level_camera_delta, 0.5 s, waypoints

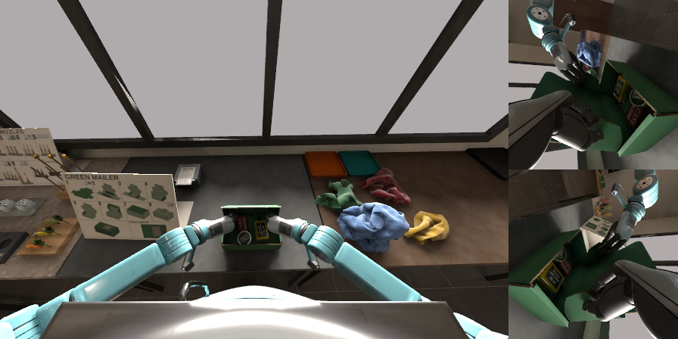R 82 597 279, 2 75 67, -98 -11 16, 0, tips 15 37 124, 21 50 124, 5 51 124. L -105 596 278, -4 74 67, -98 11 -18, 0, tips 16 -39 123, 22 -52 125, 4 -53 124. Base. Head 0 49. Camera 1599, 0 75 66, 100 0 0

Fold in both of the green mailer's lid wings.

R502520490520497498500t501515495i499492496m500497499 L498520490520502503500t501484494i499510496m500503498 B500500500
